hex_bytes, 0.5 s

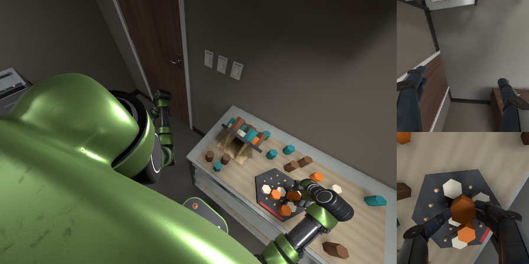R 489 742 102, 10 99 -4, -16 -3 -99, 38, tips 0 -27 144, 12 28 146, -12 28 146. L -265 762 594, -6 97 23, -75 11 -66, 126, tips 0 75 145, 12 -74 147, -12 -74 147. Base. Camera 849, 0 84 54, 100 0 0

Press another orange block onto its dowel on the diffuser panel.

7F28088897F87E37FED13800800800800800800800800800800800800800800800000800800800800800800800800800800800800
